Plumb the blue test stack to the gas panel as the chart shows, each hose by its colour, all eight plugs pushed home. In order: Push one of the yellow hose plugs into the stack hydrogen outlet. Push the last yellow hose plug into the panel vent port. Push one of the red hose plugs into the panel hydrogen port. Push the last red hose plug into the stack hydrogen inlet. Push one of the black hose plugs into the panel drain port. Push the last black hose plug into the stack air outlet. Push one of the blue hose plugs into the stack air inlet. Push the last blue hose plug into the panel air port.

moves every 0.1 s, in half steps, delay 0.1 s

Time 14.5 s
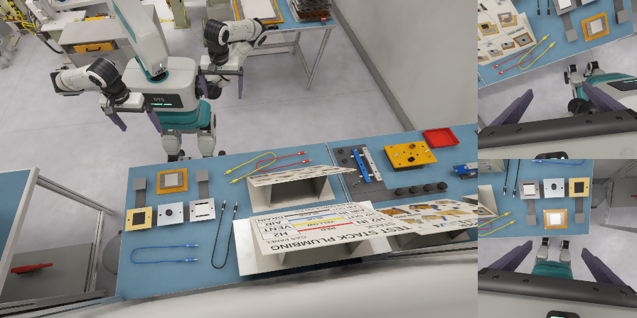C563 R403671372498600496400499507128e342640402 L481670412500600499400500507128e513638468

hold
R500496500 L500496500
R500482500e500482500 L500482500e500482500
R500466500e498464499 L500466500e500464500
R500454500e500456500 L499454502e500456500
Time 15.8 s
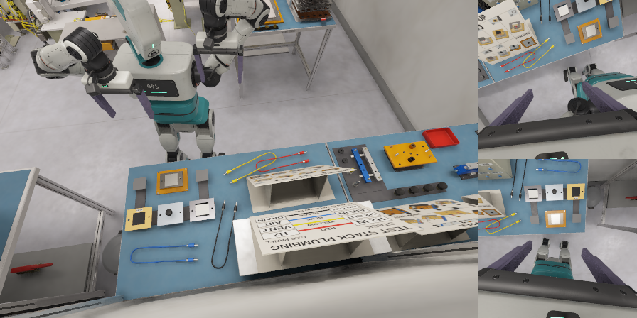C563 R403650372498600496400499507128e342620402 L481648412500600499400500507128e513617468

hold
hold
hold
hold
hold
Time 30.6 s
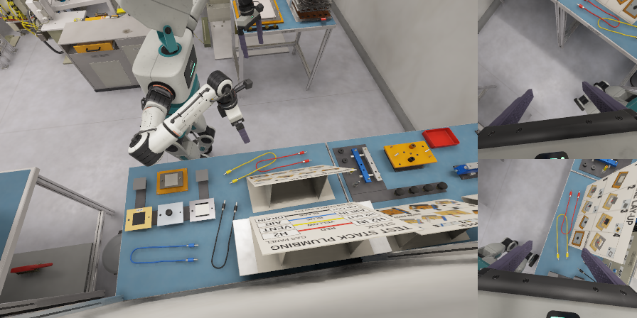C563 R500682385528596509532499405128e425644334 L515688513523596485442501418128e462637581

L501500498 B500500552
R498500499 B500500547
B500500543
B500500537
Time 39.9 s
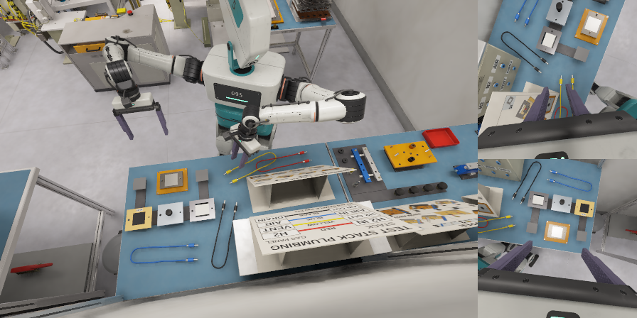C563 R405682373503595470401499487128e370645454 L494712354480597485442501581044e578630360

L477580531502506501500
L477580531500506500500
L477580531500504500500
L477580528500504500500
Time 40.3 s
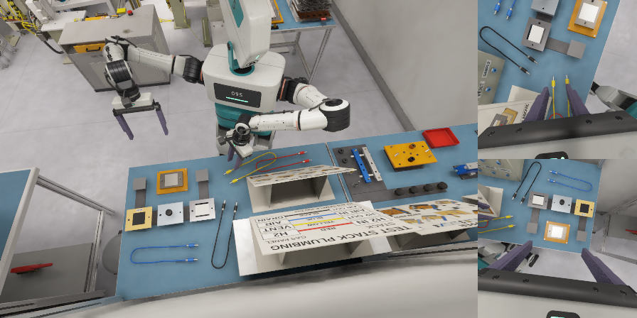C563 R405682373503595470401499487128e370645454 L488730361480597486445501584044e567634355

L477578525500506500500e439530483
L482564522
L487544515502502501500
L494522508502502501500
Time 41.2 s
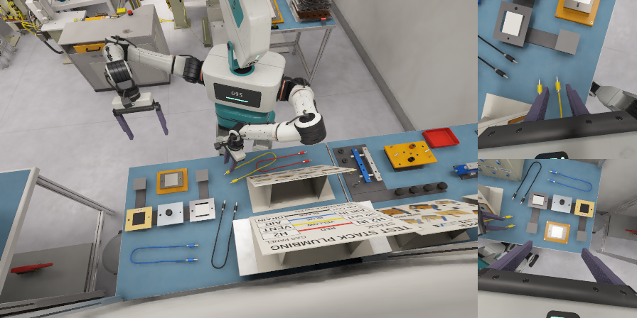C563 R405682373503595470401499487128e370645454 L483750368480597488449500586044e552642351

L497528500500502500500
L497546500500504500500
L497556497498504499500e474532491
L498550499
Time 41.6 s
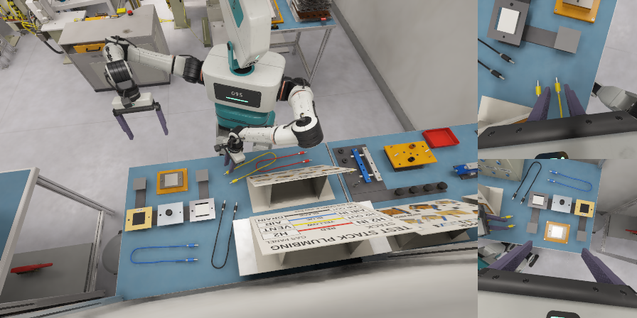C563 R405682373503595470401499487128e370645454 L482756368480597488450500587036e550647349

L497536500500502500500
L499520502
hold
hold
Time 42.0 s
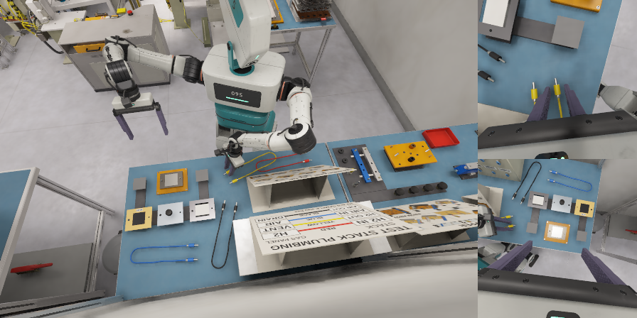C563 R405682373503595470401499487128e370645454 L482764367480597488452501588036e546652348

hold
L501502498
L501506498
L500508500
L498508499
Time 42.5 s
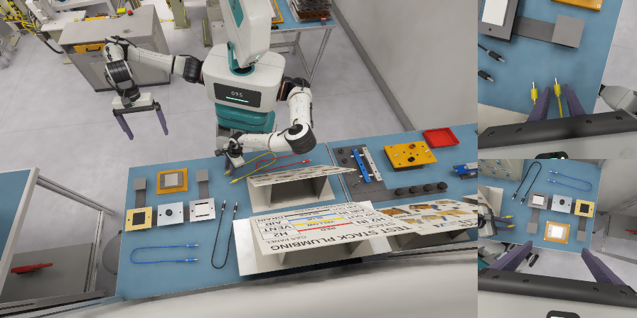C563 R405682373503595470401499487128e370645454 L482765367480597488452501587036e546652348

L498508499
L500510500
L500500500
hold
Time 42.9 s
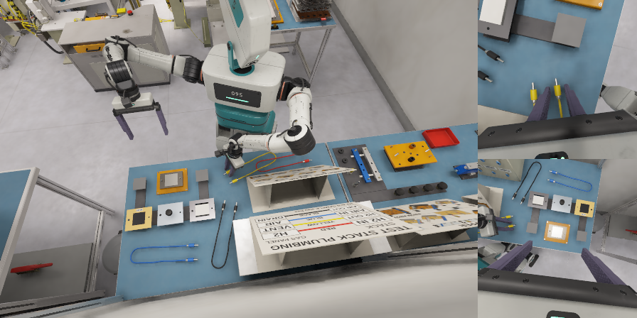C563 R405682373503595470401499487128e370645454 L482766367480597488452501588035e546654347

hold
hold
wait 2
L502500501500500500464
hold
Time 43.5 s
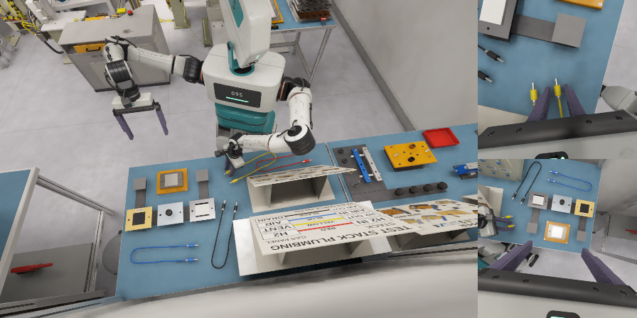C563 R405682373503595470401499487128e370645454 L482766367480597488452501587036e546654347

L500500500
hold
hold
hold
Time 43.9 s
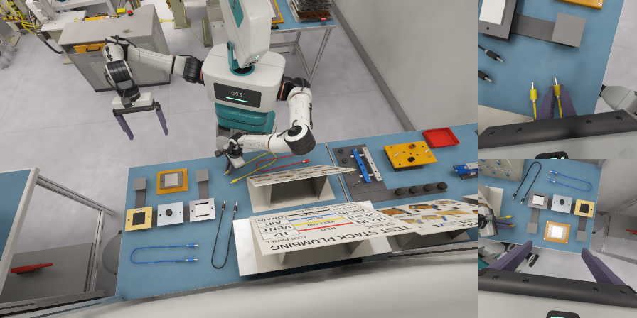C563 R405682373503595470401499487128e370645454 L482766367480597488452501587014e546654347

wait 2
L498486496500498500500
L496472492500494500500
L496454486500490500500
L497444482500488500500
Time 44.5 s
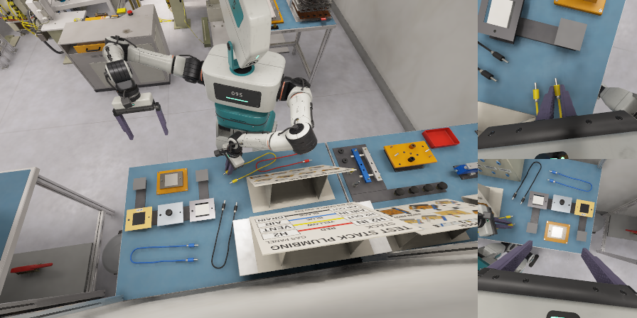C563 R405682373503595470401499487128e370645454 L481762366480597487449501586014e547652348

L495438478500488500500
L495440475500486500500e518462512
L495446465500482500500
L496452458500480500500
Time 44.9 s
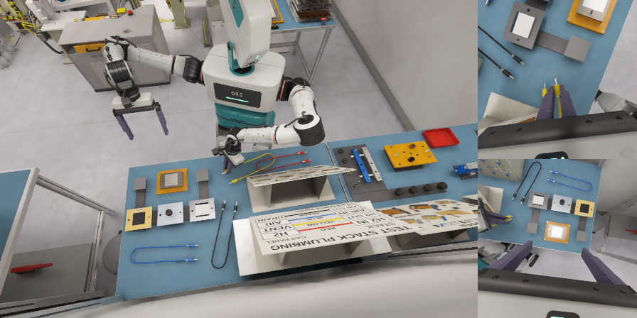C563 R405682373503595470401499487128e370645454 L480748361481597485440501580014e552644350

L498458452500478500500
L499460448500476500500
L499460445498476499500
L497460443498476499500
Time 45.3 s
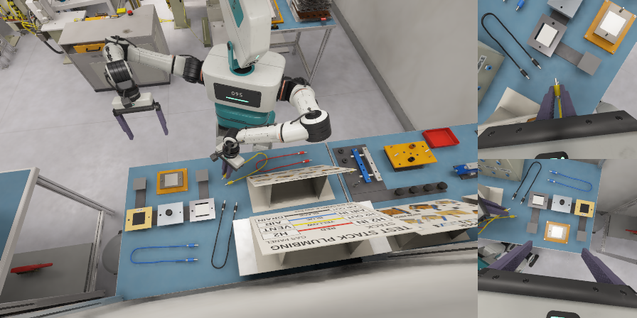C563 R405682373503595470401499487128e370645455 L480739350484597483427500569014e556640351

L498460446500476500500e505484507
L500460446500476500500
L502460444497474500500
L502462444499474502500
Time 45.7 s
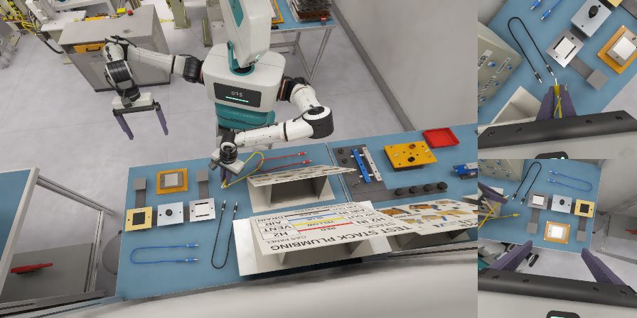C563 R405682373503595470401499487128e370645455 L480730338488597480416501554014e557637353

L512466445500474500500
L522472445500474500500
L532478446500472500500
L536482447498470499500e513492506
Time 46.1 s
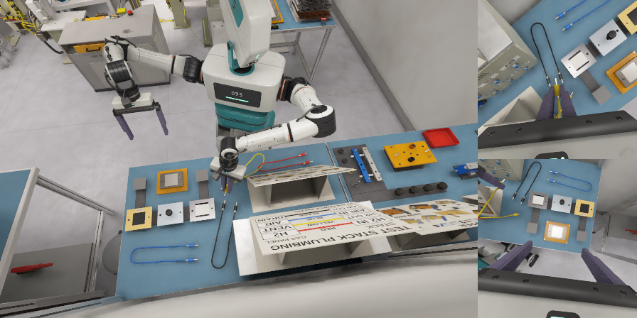C563 R405682373503595470401499487128e370645455 L484723327492597478407500536014e559636353

L536484447498470499500
L536482447500470500500
L539482452500472500500
L543486457498474499500
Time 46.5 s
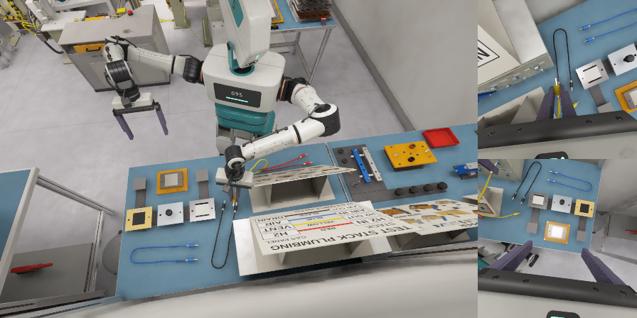C563 R405682373503595470401499487128e370645455 L492719316497597477401501514014e562636354

L550488471498476499500e523492506
L557492485500478500500
L562494494500480500500
L565496499500484500500
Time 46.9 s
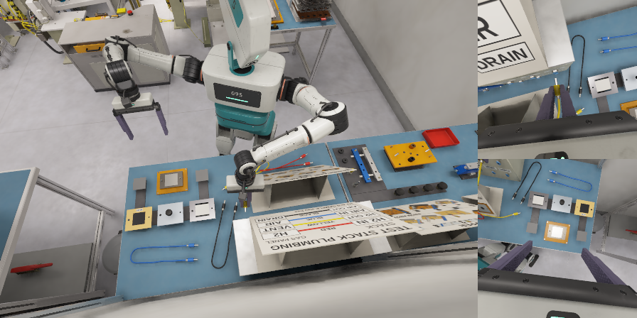C563 R405682373503595470401499487128e370645454 L504717311502597476400501496014e568635355

L567498503500486500500e551492516
L569498505500488500500
L567498506
L567500506501498498500e564522511
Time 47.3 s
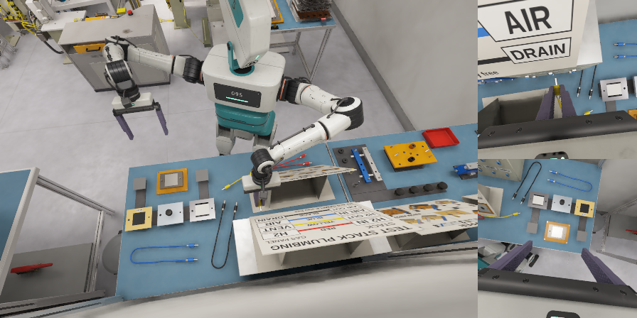C563 R405682373503595470401499487128e370645454 L518716312503597476401500486014e580634358

L566500508
L566498508
L568498509
L565500509e559532520
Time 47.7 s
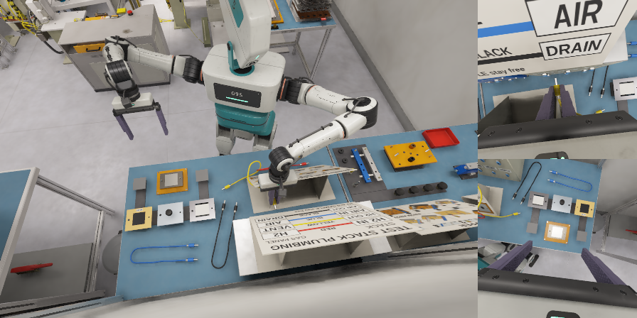C563 R405682373503595470401499487128e370645455 L533716313503597476401500486014e594638362

L553500508
L537500505
L517500504
L504500501
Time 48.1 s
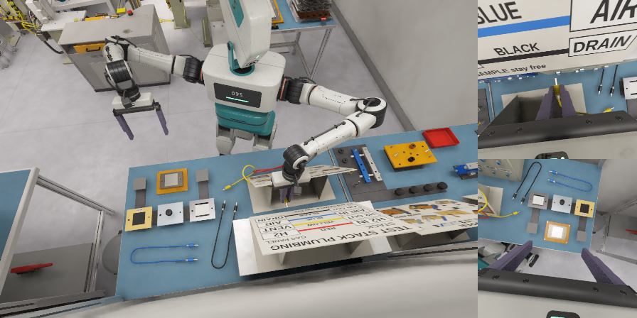C563 R405682373503595470401499487128e370645455 L543716315504597476401500486014e604643367

hold
L500500500
hold
R500500500500500500460
R508504496500504500460
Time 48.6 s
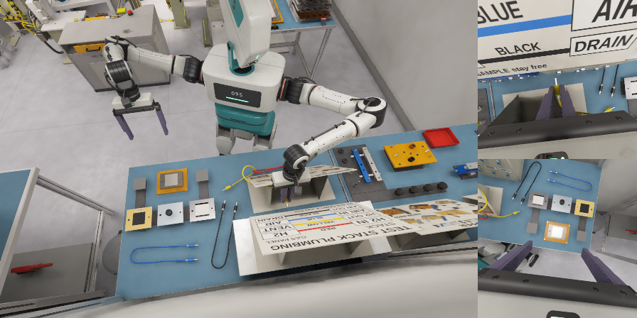C563 R405682373503595470401499487128e370645454 L543716315504597476401501486014e605644367

R520512491500510500460
R538524485500518500460
R552534478500526500460
R559538476500530500460
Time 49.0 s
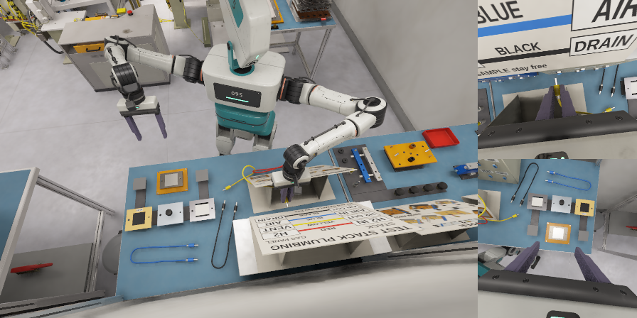C563 R410685371501595470400499495088e371643452 L543716315504597476401501486014e605644367

R562538476500532500460e525462453
R562538476498532499460
R562538476498530499478
R562540476498530499500
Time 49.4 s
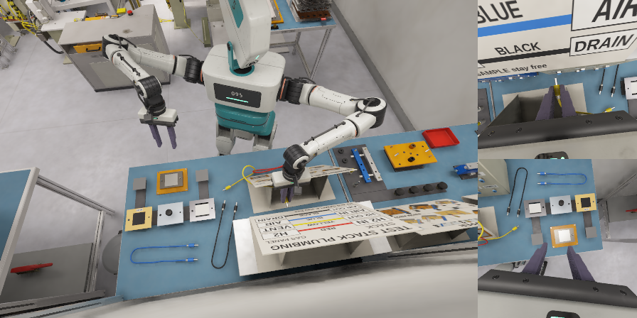C563 R423694365493595471402499519048e377635441 L543716315504597476401501486014e605644367

R563540474498532499500e546462434
R562538476500532497500
R563538477500530497500
R563538477498530499500
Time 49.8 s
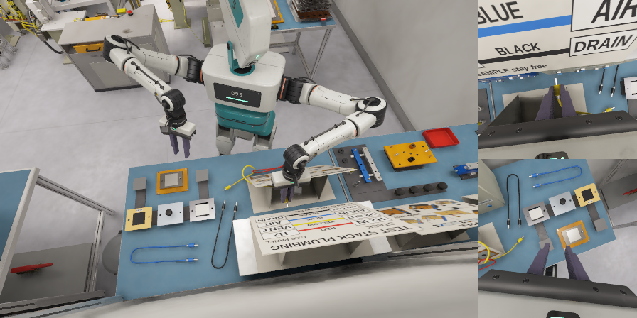C563 R436702360487595473409499542040e387627427 L543716315504597476401501486014e605643367

R562538476500530500500e569482435
R562538476500530500500
R562542476498528499500
R557548477498526499500
